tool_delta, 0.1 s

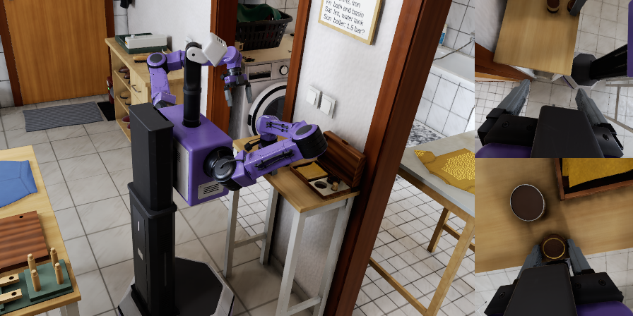R 211 996 1543, 15 99 8, 47 0 -88, 53. L 78 858 1867, 24 86 -44, -87 0 -49, 94. Base. Camera 1011, 4 53 85, 100 -8 0

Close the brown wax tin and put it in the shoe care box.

R508500472500500500490 L500500500 B500500500
